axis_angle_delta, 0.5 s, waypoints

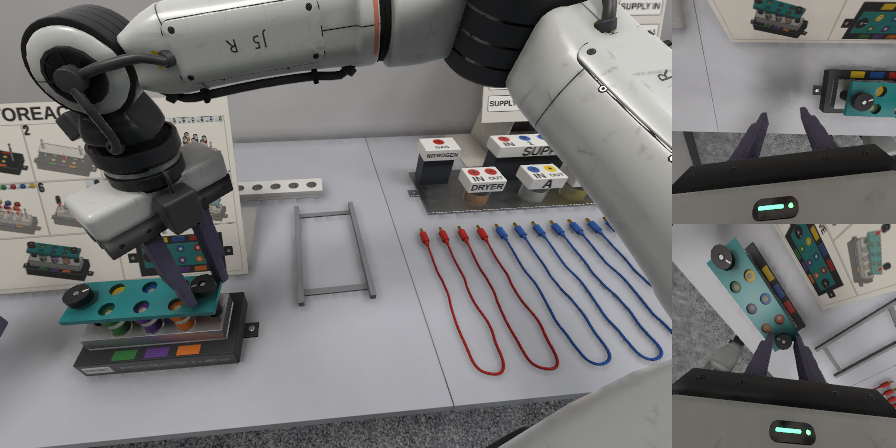R 435 17 125, 0 0 -100, 46 -89 0, 37. L 496 290 108, 0 0 -100, -17 -99 0, 60. Base. Head -25 43. Camera 146 -35 448, 67 -31 -68, -42 -91 0

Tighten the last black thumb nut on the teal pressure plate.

right position: 0.0 0.1 0.1; rotation: 0.00 0.00 1.00 59.8
left position: 0.0 -0.1 0.0; rotation: -0.29 0.03 -0.96 0.1
head: 0.2 0.0
